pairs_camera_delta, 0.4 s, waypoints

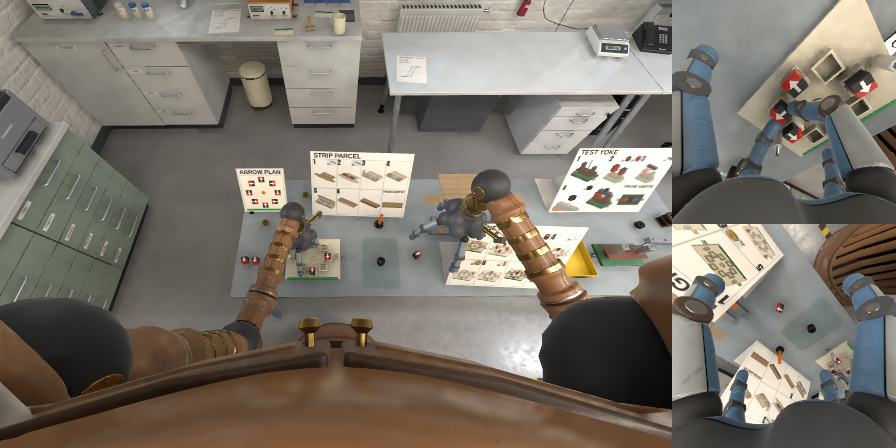R 363 40 886, 0 45 89, -100 0 0, 195, tips 0 -110 179, 109 0 179, 0 109 179, -109 0 179. L -141 96 1137, 0 45 89, 100 0 0, 23, tips 0 21 178, 116 0 177, 0 -22 178, -116 0 177. Base. Head 0 63. Camera 1105, 0 -45 -89

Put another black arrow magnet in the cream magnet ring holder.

R: position x=+0 y=+0 z=+0 rotation rx=+0.1 ry=+0.1 rz=+0.0 | L: position x=+0 y=-1 z=-2 grip=-1 thumb thumb_x=+0 thumb_y=+0 thumb_z=-1 index index_x=+1 index_y=+0 index_z=+0 middle middle_x=+0 middle_y=+1 middle_z=-1 ring ring_x=+0 ring_y=+0 ring_z=+0 | base forward=+0 left=+0 turn_left=+0.0
